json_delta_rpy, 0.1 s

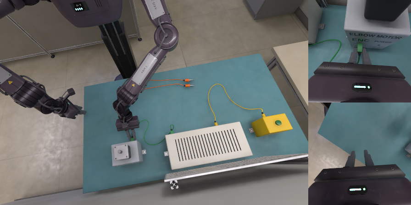R 456 -195 144, -16 20 -97, 77 64 0, 27. L 629 39 53, 63 0 -77, -1 -100 0, 15. Base. Camera 789 204 873, -38 -2 -92, 16 98 -9

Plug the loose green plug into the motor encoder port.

{"left": {"position": {"x": -0.8, "y": 0.1, "z": -1.0}, "rotation": {"roll": 0.0, "pitch": 0.3, "yaw": 0.0}, "grip": 0.00}, "base": {"forward": 0.6, "left": 0.0, "turn_left": 0.0}}
